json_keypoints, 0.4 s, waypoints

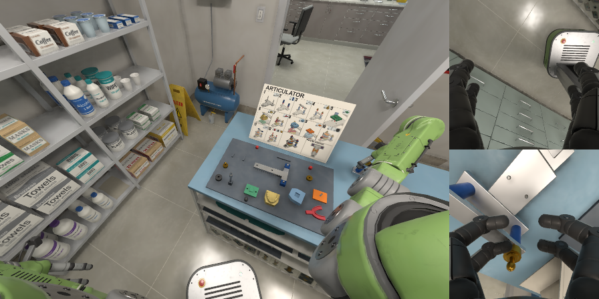R 382 -709 78, 0 0 -100, -4 100 0, 34, tips 19 -25 131, 18 25 131, -18 25 130, -18 -24 130. L 202 460 87, 0 0 -100, 0 -100 0, 126, tips 18 74 147, 18 -74 147, -18 -74 147, -18 74 147. Base. Head -10 50. Camera 107 -16 697, 63 -11 -77, -17 -98 0
{"right": {"points": [381.9, -709.4, 197.5, 382.6, -736.0, 77.4, 380.5, -682.3, 77.6], "thumb": [18.6, -24.8, 130.9], "index": [18.4, 24.9, 130.7], "middle": [-18.4, 24.9, 130.5], "ring": [-18.4, -24.2, 130.2]}, "left": {"points": [202.7, 460.2, 207.3, 202.4, 387.2, 87.2, 202.4, 533.3, 87.3], "thumb": [18.4, 74.0, 146.6], "index": [18.4, -74.1, 146.5], "middle": [-18.4, -74.1, 146.5], "ring": [-18.4, 74.1, 146.5]}, "base": [0.0, 0.0, 0.000], "head": [-0.174, 0.877]}

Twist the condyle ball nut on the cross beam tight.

{"right": {"points": [384.9, -707.3, 197.9, 406.7, -721.7, 77.7, 362.5, -691.0, 78.1], "thumb": [18.7, -24.9, 131.0], "index": [18.4, 25.1, 130.8], "middle": [-18.4, 24.9, 131.0], "ring": [-18.4, -24.2, 130.6]}, "left": {"points": [202.4, 461.0, 207.0, 202.2, 387.9, 87.0, 202.2, 534.0, 87.0]}, "base": [-0.1, 0.0, 0.001]}
